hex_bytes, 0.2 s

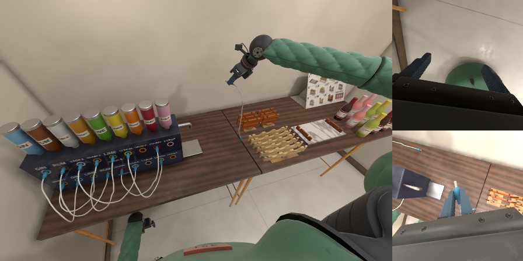R 176 379 704, -36 86 35, 70 0 72, 12. L -344 1178 217, 0 100 0, 96 0 28, 110. Base. Camera 1608, 0 72 69, 100 0 0

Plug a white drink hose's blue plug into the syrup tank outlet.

8027318068D87E669FFFF800800800800800800000800800800
